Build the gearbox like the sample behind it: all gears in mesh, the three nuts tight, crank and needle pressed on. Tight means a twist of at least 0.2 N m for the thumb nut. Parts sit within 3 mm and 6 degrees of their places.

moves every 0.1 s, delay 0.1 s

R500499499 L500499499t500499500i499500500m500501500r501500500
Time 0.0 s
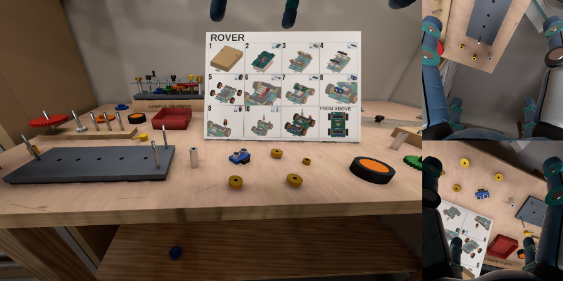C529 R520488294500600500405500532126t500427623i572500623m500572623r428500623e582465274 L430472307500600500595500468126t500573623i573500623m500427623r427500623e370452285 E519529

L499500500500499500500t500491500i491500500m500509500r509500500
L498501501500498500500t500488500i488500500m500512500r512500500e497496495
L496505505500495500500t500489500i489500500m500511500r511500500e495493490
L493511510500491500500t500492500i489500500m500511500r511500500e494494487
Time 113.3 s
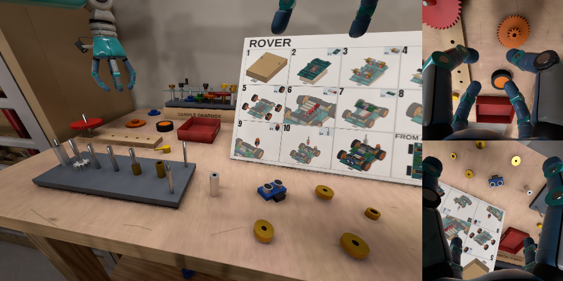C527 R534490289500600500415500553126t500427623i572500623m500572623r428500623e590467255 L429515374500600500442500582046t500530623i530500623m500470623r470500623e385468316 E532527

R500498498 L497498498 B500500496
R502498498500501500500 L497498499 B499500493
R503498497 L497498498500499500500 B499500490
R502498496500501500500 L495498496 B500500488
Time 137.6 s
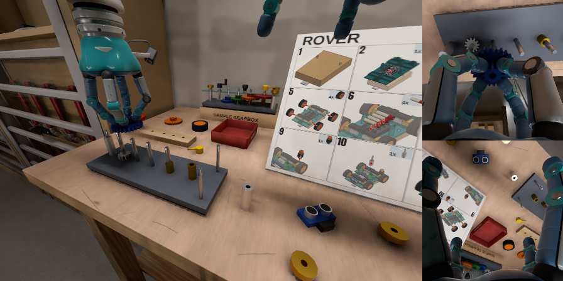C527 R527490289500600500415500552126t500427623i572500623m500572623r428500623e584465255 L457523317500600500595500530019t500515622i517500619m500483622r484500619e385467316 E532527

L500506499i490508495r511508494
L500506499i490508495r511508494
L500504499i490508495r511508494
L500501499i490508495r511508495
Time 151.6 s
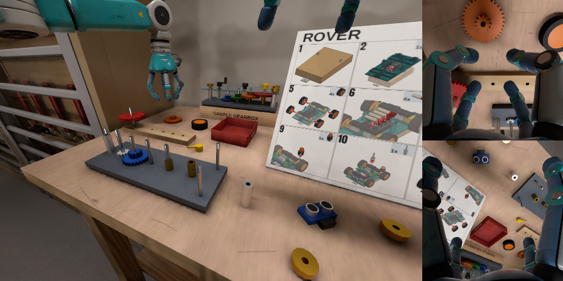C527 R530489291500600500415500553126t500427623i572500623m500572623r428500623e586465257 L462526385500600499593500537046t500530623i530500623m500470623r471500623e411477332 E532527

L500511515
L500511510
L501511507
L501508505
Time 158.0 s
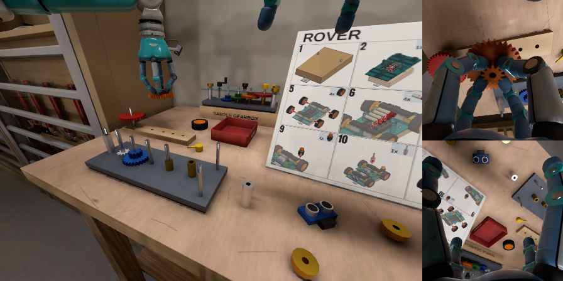C527 R530489291500600500415500553126t500427623i572500623m500572623r428500623e586465257 L463517365500600501599500517020t500517623i517500623m500484623r484500623e402472328 E532527

L500489471499504500500m502518490r517499491
L499490475500504500500m502518490r517499491
L499491480500503500500i485499492m502518490r517499491
L500493487i485499492m502518490r517499491
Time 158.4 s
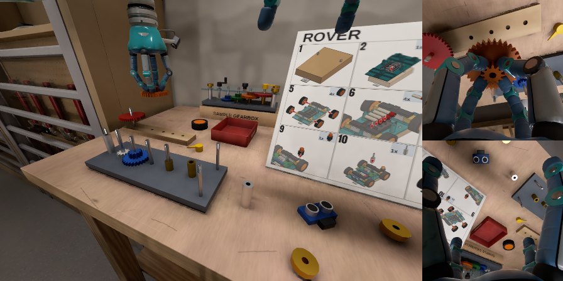C527 R530489291500600500415500553126t500427623i572500623m500572623r428500623e586465257 L462513354500600501599500511020t500517623i517500623m500484623r483500623e397469326 E532527

L500495492499501500500i485499492m502518490r517499491
Li485499492m502518490r517499491
Li485499492m502518490r517499491
Li485499492m502518490r517499491
Li485499492m502518490r517499491
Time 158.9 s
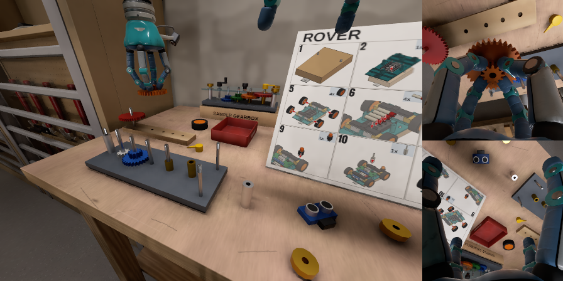C527 R530489291500600500415500553126t500427623i572500623m500572623r428500623e586465257 L463512351500600500600500509020t500517623i517500622m500484623r483500623e396468325 E532527

Li485499492m502518490r517499491 E493501
Li485499493m502518490r517499491 E471503
Li485499493m502518490r517499491 E438507
Li485499493m502518490r517499491 E407510
Li485499492m503518490r517499491 E390512
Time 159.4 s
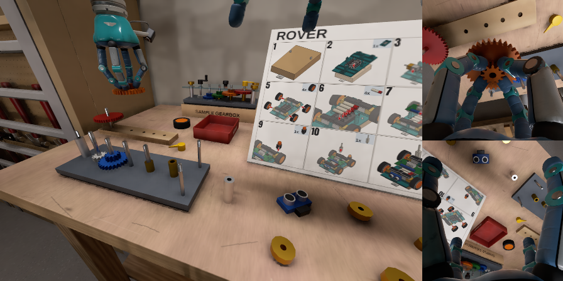C527 R524488296500600500410500544126t500427623i572500623m500572623r428500623e583463267 L451510349500600500598500519020t500517623i517500623m500484623r484500623e387467316 E523528

L500498499501500500500i485499492m503518490r517499491 E392512
Li485499493m503518490r517499491 E413510
Li485499493m503518490r517499491 E446506
Li485499493m503519490r517499491
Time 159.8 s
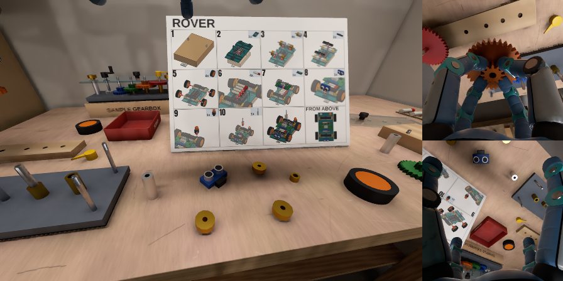C531 R493488296500600500400500499126t500427623i572500623m500572623r428500623e559464298 L405511311500600500579500561020t500517623i517500623m500484623r483500623e362467253 E498531

Li485499493m503519490r517499491
Li485499493m503519490r517499491
Li485499493m503519490r517499491
Li485499492m503519490r517499491
Li485499492m503519490r517499491
Rt500505500i495500500m500495500r505500500 Li485499492m503519490r517499491
R503500499500499500500t500512500i488500500m500488500r512500500 Li485499493m503519490r517499491
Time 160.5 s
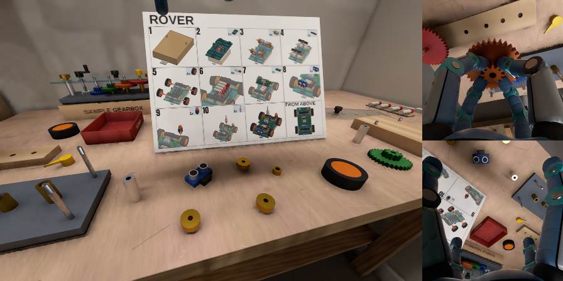C531 R486488296500600500400500490126t500427623i572500623m500572623r428500623e552464303 L396511303500600500574500568020t500517623i517500623m500484623r483500623e359467242 E495531

R506503499500497500500t500511500i489500500m500489500r511500500e509497502 Lt501489495i485499493m503519490r517499491
R511508500500493500500t500509499i490500499m500490499r510500499e517495503 Li485499493m503519490r517499491
R516512501500490500500t500506499i490500499m500490499r510500499e522495504 Li485499492m503519489r517499491
R521516502500487500500t500505500i489500500m500489500r511500500e528495504 Li485499492m503519489r517499491
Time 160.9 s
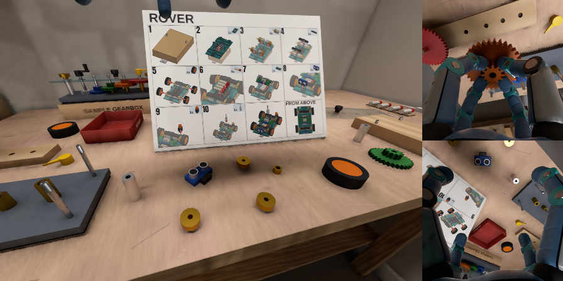C531 R489489296500600500401500486106t500440623i560500623m500560623r440500623e556462303 L397510304500600500574500567020t500517623i517500623m500484623r484500623e359466243 E495531

R524519503500484500500t500505500i488500500m500488500r512500500e531494502 L500498499i485499492m503519489r517499491
R526521504500483500500t500506500i488500500m500488500r512500500e533494501 Li485499492m503519489r517499491
R526523504500483500500t500508500i488500500m500488500r512500500e532503501 Li485499492m503519489r517499491
R526522502500483500500t500509500i488500500m500488500r512500500e529511500 Li485499492m503519489r517499491
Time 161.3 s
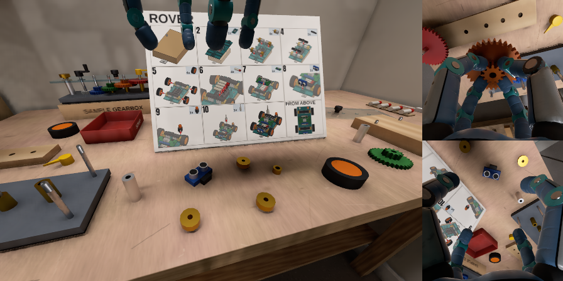C531 R499498298500600500407500464086t500447623i546500623m500546623r454500623e570460305 L397510304500600500574500567020t500517623i517500623m500484623r483500623e359466243 E495531

R526523501500482500500t500509500i488500500m500488500r512500500 Li485499492m503519489r517499491
R526523503500483500500t500508500i488500500m500488500r512500500 Lt501488494i485499492m503519489r517499491
R526522504500483500500t500512500i488500500m500488500r512500500 Lt501488494i485499492m503519489r517499491
R526521502500483500500t500512500i489500500m500489500r511500500 Li485499492m503519489r517499491
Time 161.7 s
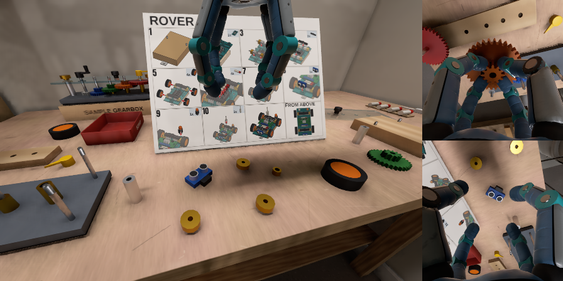C531 R510510299500600500420500440061t500458623i532500623m500532623r468500623e581467304 L396511303500600500574500568019t500517623i517500623m500484623r483500623e359467242 E495531

R524520501500483500500t500512500i495500500m500495500r505500500 Li485499492m503519489r517499491
R523521502500484500500t500512500i496500500m500496500r504500500 Lt501489494i485499492m503519489r517499491
R522522503500486500500t500504499i492500498m500492498r508500498 Lt501489494i485499492m504519489r517499491
R518520503500489500500t500513494i478500489m500478489r522500489 Lt501489494i485499492m504519489r517499491
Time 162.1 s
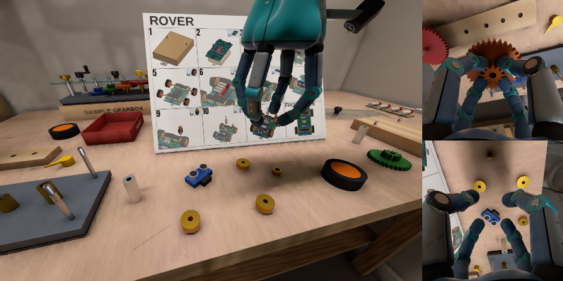C531 R521521301500600500438500422037t500473623i523500623m500523623r477500623e593474302 L396511303500600500574500568019t500517623i517500623m500484623r483500623e359467242 E495531

R515518502500492499500t500504499i495500498m500495498r505500498 Lt501489495i485499493m504519490r517499492
R511517501500496500500t500512496i487500494m500487494r513500494 Lt501489495i485499493m504519490r517499492
R509516501500498500500t500497503i512500505m500512505r488500505 Li485499492m504519489r517499491
R508516501 Lt501488494i485499492m504519489r517499491
